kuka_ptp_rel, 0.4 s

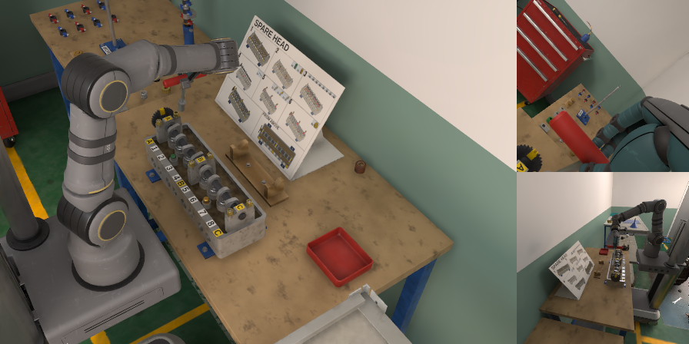R joints -19 8 -2 105 62 65 -102, 395 271 325, -1 32 -95, -2 95 32, 14, tips 13 25 105, 17 51 105, 3 51 105. Torso joints 586. Base. Camera -53 -719 1101, 39 58 -72, 84 -54 2

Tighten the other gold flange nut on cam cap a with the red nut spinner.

PTP_REL {A1 -0.54, A2 4.03, A3 1.65, A4 1.99, A5 4.82, A6 -3.21, A7 -6.55}
GRIP(0.6)
SET_base({forward -0.1, left 0.3, turn_left -0.01})
